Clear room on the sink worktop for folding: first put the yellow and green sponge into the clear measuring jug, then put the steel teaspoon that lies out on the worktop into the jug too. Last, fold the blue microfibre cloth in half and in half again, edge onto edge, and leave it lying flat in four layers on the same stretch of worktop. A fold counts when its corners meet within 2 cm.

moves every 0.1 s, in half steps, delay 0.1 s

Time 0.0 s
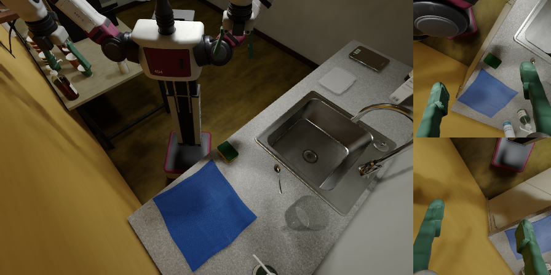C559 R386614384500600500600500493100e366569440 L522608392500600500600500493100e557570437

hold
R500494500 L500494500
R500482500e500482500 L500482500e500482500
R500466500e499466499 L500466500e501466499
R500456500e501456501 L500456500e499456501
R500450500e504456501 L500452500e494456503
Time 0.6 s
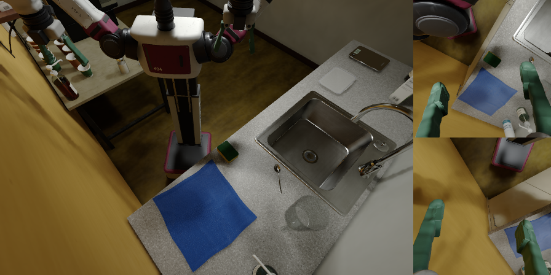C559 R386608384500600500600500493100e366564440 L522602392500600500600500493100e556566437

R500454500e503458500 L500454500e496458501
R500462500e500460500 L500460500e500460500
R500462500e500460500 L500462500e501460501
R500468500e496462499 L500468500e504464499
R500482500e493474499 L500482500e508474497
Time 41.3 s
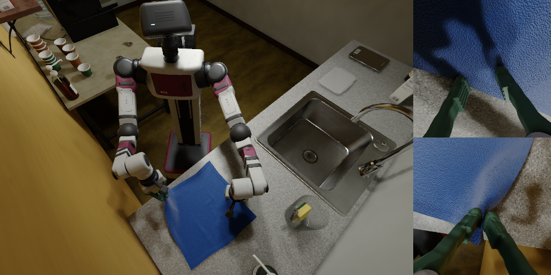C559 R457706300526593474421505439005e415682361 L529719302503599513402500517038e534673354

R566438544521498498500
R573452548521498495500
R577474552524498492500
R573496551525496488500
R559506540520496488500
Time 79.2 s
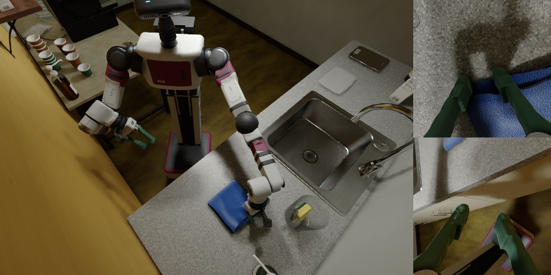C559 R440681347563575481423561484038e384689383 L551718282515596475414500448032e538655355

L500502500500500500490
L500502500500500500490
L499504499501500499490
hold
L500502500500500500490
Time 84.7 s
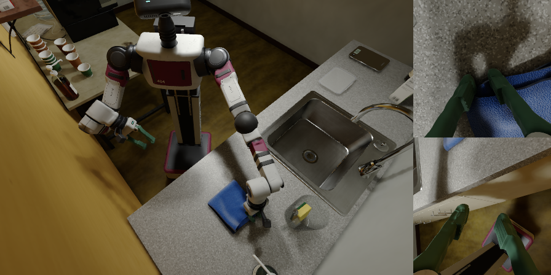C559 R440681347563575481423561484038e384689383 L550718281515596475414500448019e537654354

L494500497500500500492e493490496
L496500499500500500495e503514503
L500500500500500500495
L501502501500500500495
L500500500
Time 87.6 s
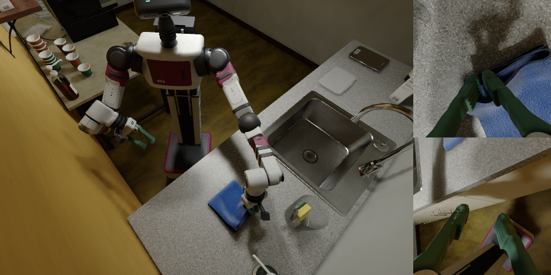C559 R440681347563575481423561484038e384689383 L546707286515596475414500448004e542662359

L500500500
hold
L497494506
L495488511
L492484517
L489484520
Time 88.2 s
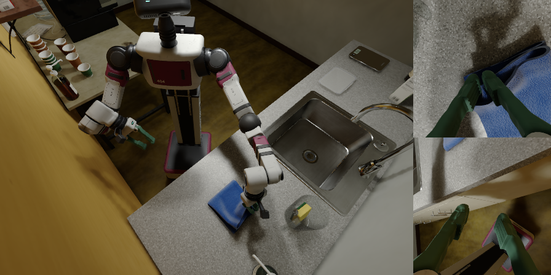C559 R440681347563575481423561484038e384689383 L545705288515596475414500448004e543664360

L488486519
L490488516
L495494509
hold
hold
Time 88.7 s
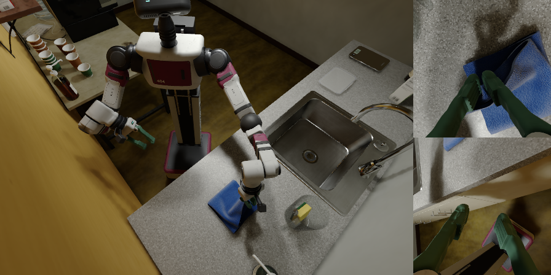C559 R440681347563575481423561484038e384689383 L543702291515596475414500448004e545666362

hold
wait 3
L501504493
L503510486
L503514483
L504516482
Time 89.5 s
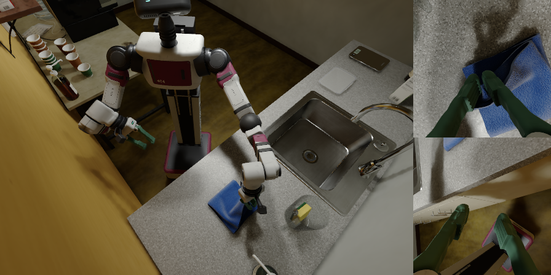C559 R440681347563575481423561484038e384689383 L543704289515596475414500448004e543665361

L505518483
L507520484
L508520486
L508522489
L507524490
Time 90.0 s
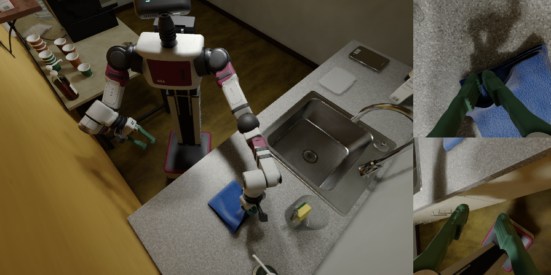C559 R440681347563575481423561484038e384689383 L545709285514596475414500448004e540661358

L508524491
L510524496
L510520496499500499506
L507510498
L503502500500500500500
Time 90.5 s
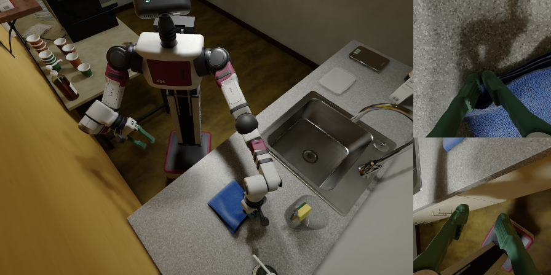C559 R440681347563575481423561484038e384689383 L548716283515596475414500448004e538659357

hold
hold
hold
L500500500500500500512
L501500501
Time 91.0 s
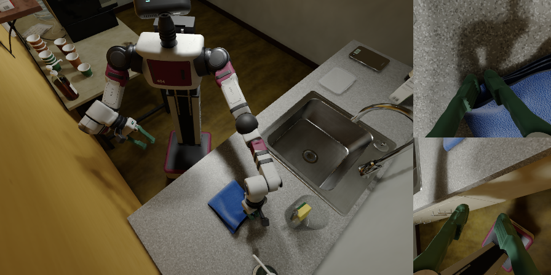C559 R440681347563575481423561484038e384689383 L548716283515596475414500448009e538659356

L503500503500500500519
L504500504
L504500504
L503500503
L503498500
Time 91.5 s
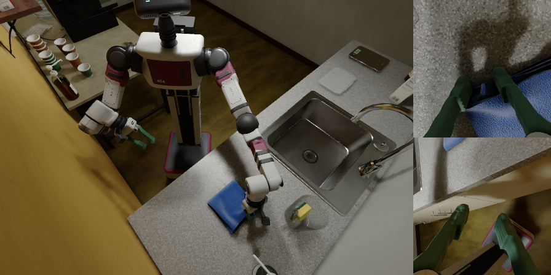C559 R440681347563575481423561484038e384689383 L549716283515596475414500448032e539660357

L503484500
L501470501
L489460500
L476454499
L470458499
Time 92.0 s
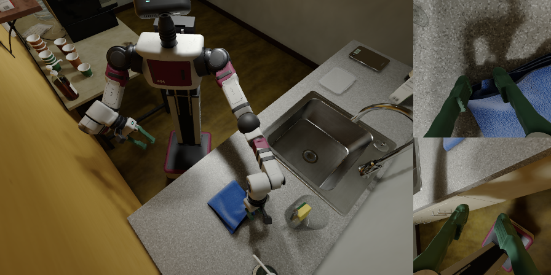C559 R440681347563575481423561484038e384689383 L548709283515596475414500448032e540659357

L476470499
L486486500
hold
hold
hold
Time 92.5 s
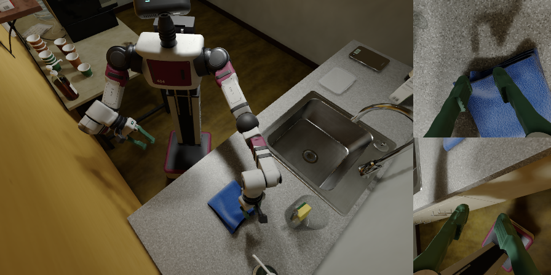C559 R440681347563575481423561484038e384689383 L543704283515596475414500448032e539658357

L500498500499500501500
L500498500499500501510
L500500500500506500500
L500500500501516499500
L499500499504528499500
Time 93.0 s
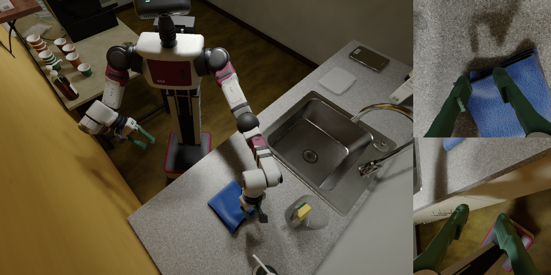C559 R440681347563575481423561484038e384689383 L543703283514596475413499450032e539658357

L499500499506540497500
L496500499504550496500
L496500499501556496500
L497502500501560496500
L497504500501560496500
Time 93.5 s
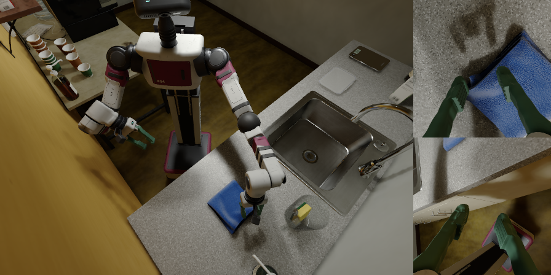C559 R440681347563575481423561484038e384689383 L542704283505596473400504494042e541657357

L494504500500560494500
L494506500500562494500
L494506500498560493500
L494504500497556494500
L496508501497550494500
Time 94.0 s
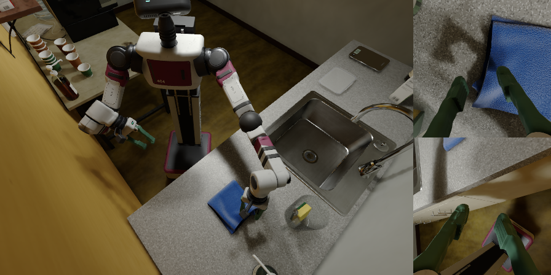C559 R440681347563575481423561484038e384689383 L541705283495596473414510550042e542657357

L499512501497544494500
L499524501497530497500
L499538501499514499500
L500540500
L499532499
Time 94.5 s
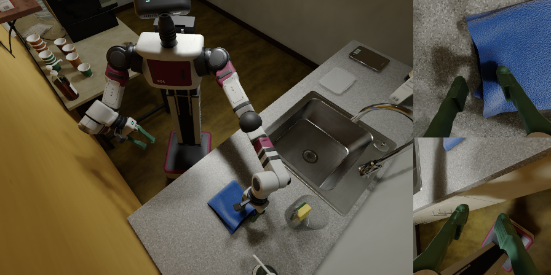C559 R440681347563575481423561484038e384689383 L541711283490596473432513572042e542658357

L497520500
hold
hold
hold
L500502500
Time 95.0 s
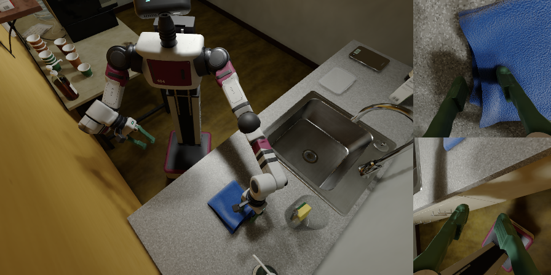C559 R440681347563575481423561484038e384689383 L540715283490596473432513572042e541658357

L500488500
L501472501500494500500
L506460500500474503500
L510458498501452504490
L513472498501440504500
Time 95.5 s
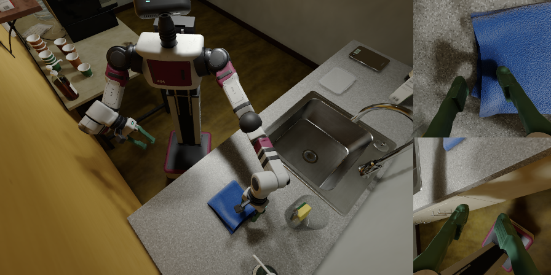C559 R440681347563575481423561484038e384689383 L541709283493596472423512562042e542659358

L516488498502434507488
L518498501500430508500
L518502501500430508500
L517502500499432507500
L514500500497432506500
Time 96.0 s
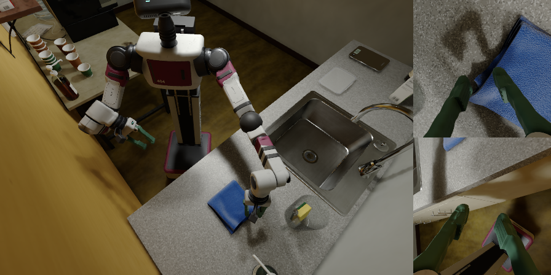C559 R440681347563575481423561484038e384689383 L546707283504596473400505503030e542658358

L513500501497436506500
L511502500497442506500
L508502500497456503500
L506502500499470501500
L503502500499484501500
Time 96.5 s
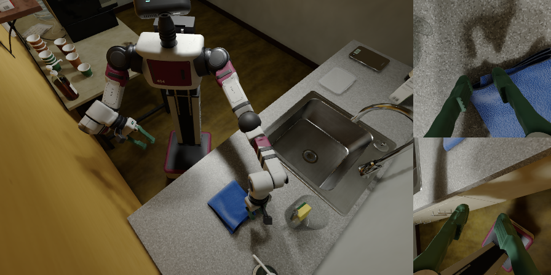C559 R440681347563575481423561484038e384689383 L549707283514596475412500452030e541657357

hold
hold
hold
L501508499
L501518499
L500526497
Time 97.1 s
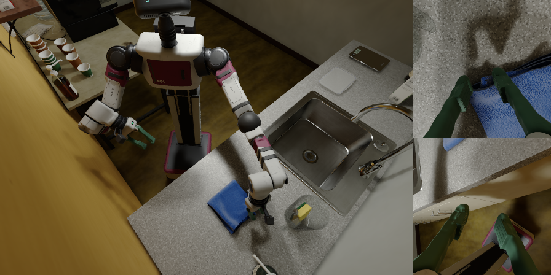C559 R440681347563575481423561484038e384689383 L549708282515596475414500448030e540656356

L500532497
L499528499
L499524501
L499516501
hold
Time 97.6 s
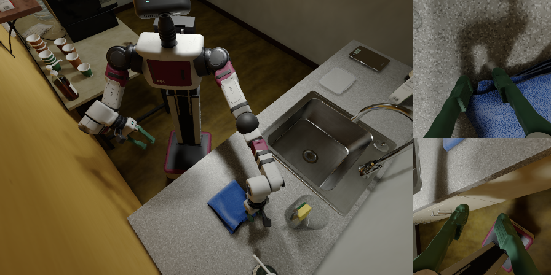C559 R440681347563575481423561484038e384689383 L549716282515596475414500448030e538657356

hold
L500498500500500500490
L501500501500500500490
L501500501500500500490
L500500500
hold
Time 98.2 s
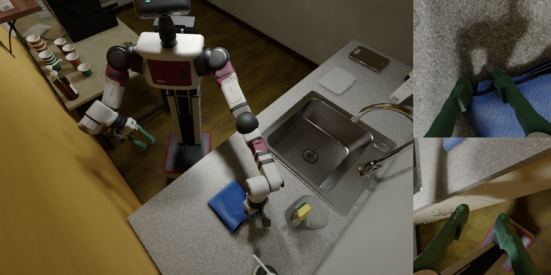C559 R440681347563575481423561484038e384689383 L549716282515596475414500448030e538657356

L500500500500500500490
L500500500500500500490
L500500500500500500490
L500500500500500500490
L500500500500500500492
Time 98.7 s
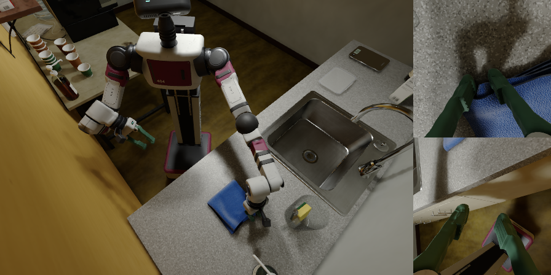C559 R440681347563575481423561484038e384689383 L549716282515596475414500448013e538656356

L500498500500500500495
L499498501500500500495
L500500500500500500495
L501502501
hold
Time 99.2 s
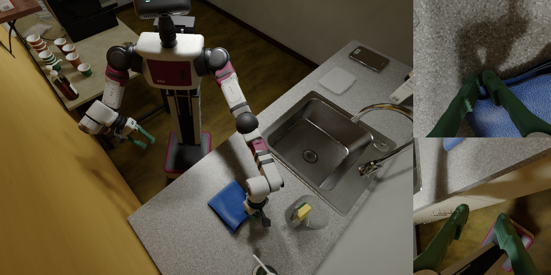C559 R440681347563575481423561484038e384689383 L549716282515596475414500448004e538656356

hold
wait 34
L500498500
L497488503
L497476506
L496474507
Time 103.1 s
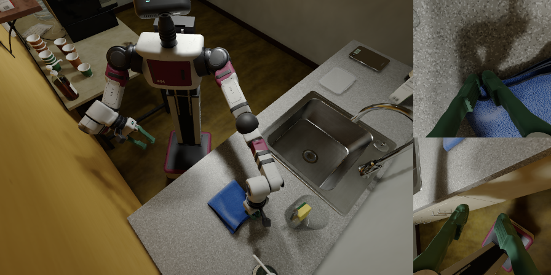C559 R440681347563575481423561484038e384689383 L549715282515596475414500448004e538657356

L493474510
L493478510
L493486510500500500500
L496494507
hold
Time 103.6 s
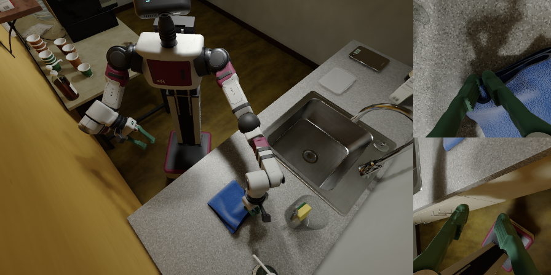C559 R440681347563575481423561484038e384689383 L547709285515596475414500448004e541661359

hold
hold
L500498500
hold
hold
L500500500
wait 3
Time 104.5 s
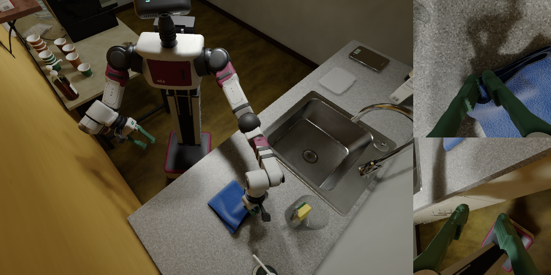C559 R440681347563575481423561484038e384689383 L547709285515596475414500448004e541661359

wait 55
L494496497
L491494495500500500540
L493496496500500500540
L497498497500500500540
L500500500500500500540
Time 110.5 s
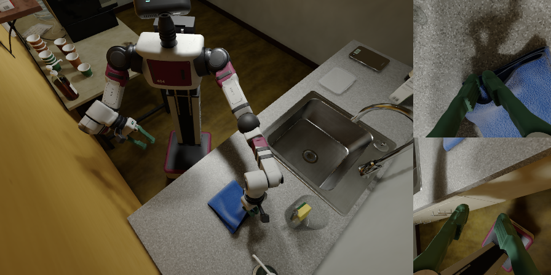C559 R440681347563575481423561484038e384689383 L546708284515596475414500448004e540660358

L501500501500500500540
L501500501500500500538
hold
hold
hold
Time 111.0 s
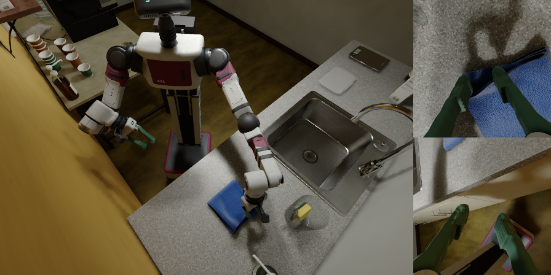C559 R440681347563575481423561484038e384689383 L546708284515596475414500448035e540660358

hold
L500498500
L497484497
L493470496
L489466495
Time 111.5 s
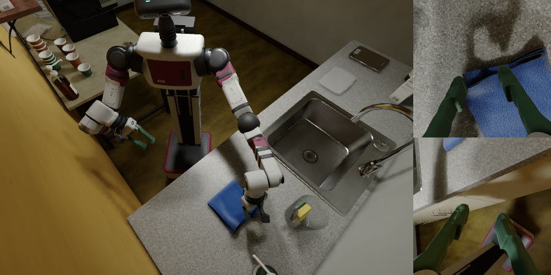C559 R440681347563575481423561484038e384689383 L546706284515596475414500448045e540659358

L487468493
L493482496
L497494500
L500500500
hold
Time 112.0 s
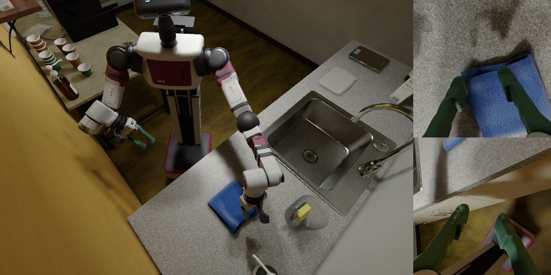C559 R440681347563575481423561484038e384689383 L544700283515596475414500448045e539656356

hold
L492512500501506501478
L484528499501512501500
L480540498504514501500
L480548498504514501500
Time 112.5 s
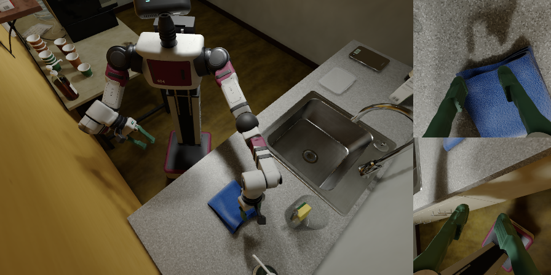C559 R440681347563575481423561484038e384689383 L541705282512596476411500453045e538657356

L486546497501510501500
L492542500501506501500
L497532500
L500524500
L501514501
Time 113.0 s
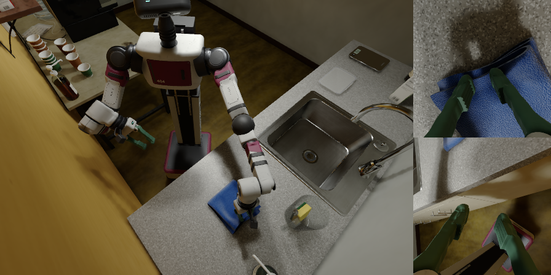C559 R440681347563575481423561484038e384689383 L539716282510597477409500460023e535658355

hold
hold
L500508500500498500490
L500506500500498500490
L501506501501500499490
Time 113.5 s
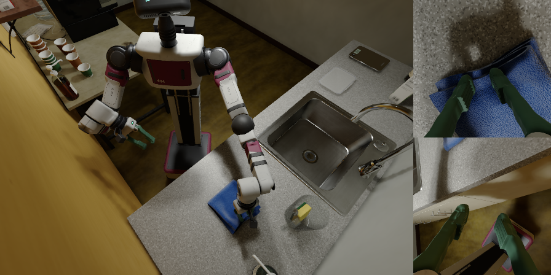C559 R440681347563575481423561484038e384689383 L539716282510597476409500459023e535658355

hold
L500508500501500501500
L500506500501500501490
L501504501500500500493
L501506501500500500495
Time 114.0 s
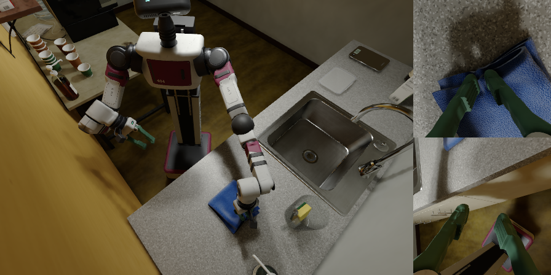C559 R440681347563575481423561484038e384689383 L539716282510597477409500459008e534658355

hold
hold
hold
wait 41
L501492501
L500482503
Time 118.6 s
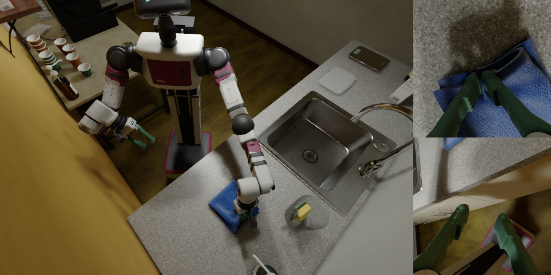C559 R440681347563575481423561484038e384689383 L539716282510597477409500459003e535659355

L497480506
L496478507
L496482507
L497486506
hold
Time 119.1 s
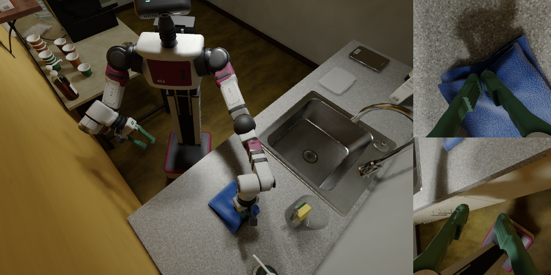C559 R440681347563575481423561484038e384689383 L538711284510597477409500459003e536661356

L499498501
hold
L500500500
hold
L500500500
L501508496
L503518491
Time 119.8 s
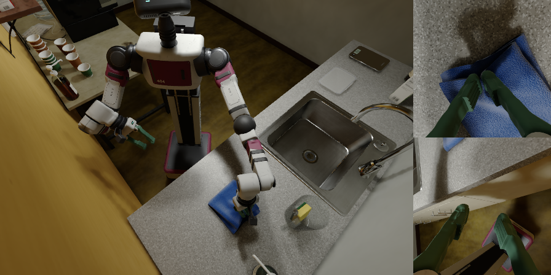C559 R440681347563575481423561484038e384689383 L538711284510597477409500459003e537661357

L504520490
L503518491500500500526
hold
L500502500
hold
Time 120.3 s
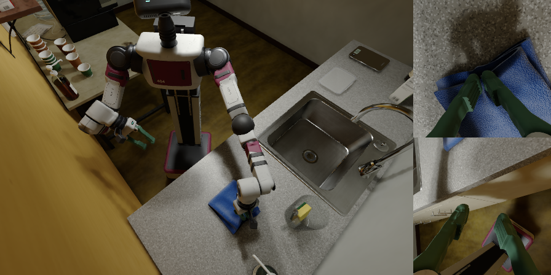C559 R440681347563575481423561484038e384689383 L538715282510597477409500459003e534657355

hold
hold
hold
hold
L500502500
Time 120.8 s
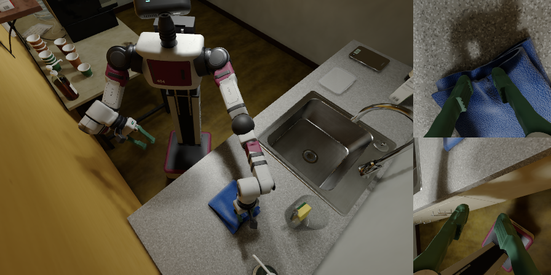C559 R440681347563575481423561484038e384689383 L538715282510597477409500459029e534658355

L501506501
L503510503
L501512501
L501510501
hold
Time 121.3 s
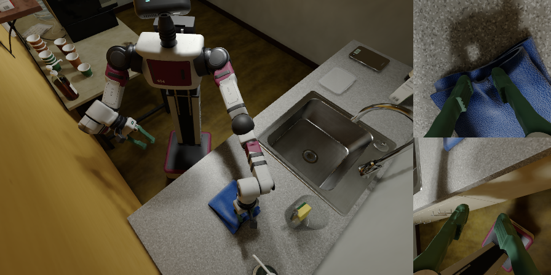C559 R440681347563575481423561484038e384689383 L539716282510597477409500459029e534658355

L501508501500500500490
L501506501500500500490
L501506501503500500490
L501508501503500500490
L500506500500500500490
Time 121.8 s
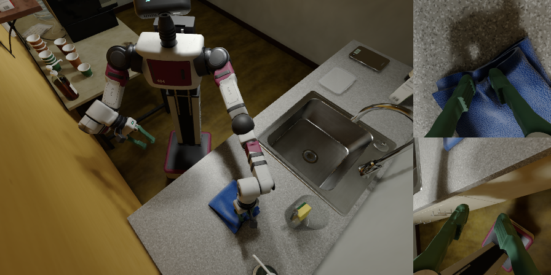C559 R440681347563575481423561484038e384689383 L539716282510597477409500459018e534658355

L500506500500500500491
L503506500500500500493
L501504499500500500495
hold
hold
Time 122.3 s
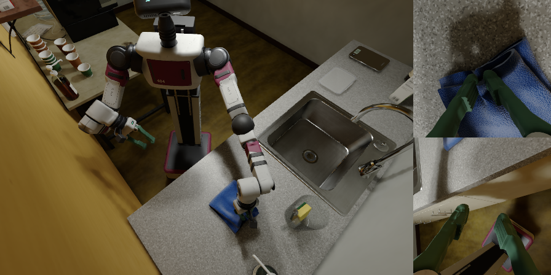C559 R440681347563575481423561484038e384689383 L539716282510597477409500459007e534658355

hold
hold
L501496501
L500488503
L496482504
L493474504
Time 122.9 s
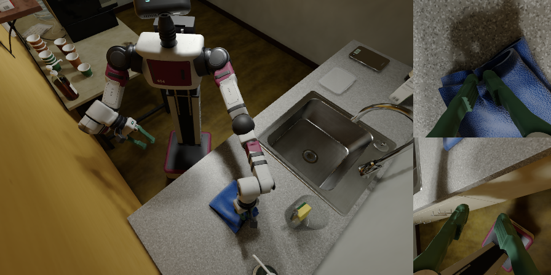C559 R440681347563575481423561484038e384689383 L539715282510597477409500459006e535659355

L493474507
L490476510
L490478510
L493484510
L496492507
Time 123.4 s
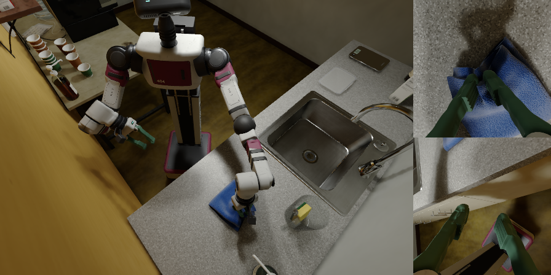C559 R440681347563575481423561484038e384689383 L536708285510597477409500459006e537662357

hold
hold
hold
L500500500500500500504
hold
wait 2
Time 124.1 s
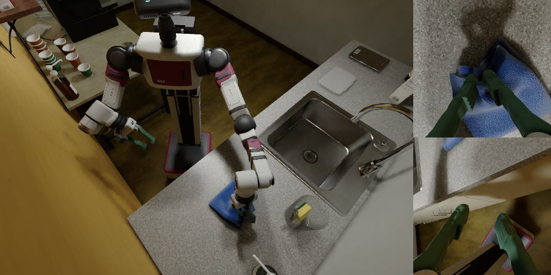C559 R440681347563575481423561484038e384689383 L536708285510597477409500459006e537662357

hold
hold
hold
hold
L500498500500500500503
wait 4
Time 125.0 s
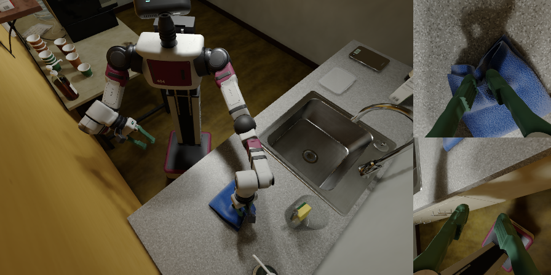C559 R440681347563575481423561484038e384689383 L536708285510597477409500459014e537662357

hold
hold
L504508496
L508518489
L510526487
L511528488
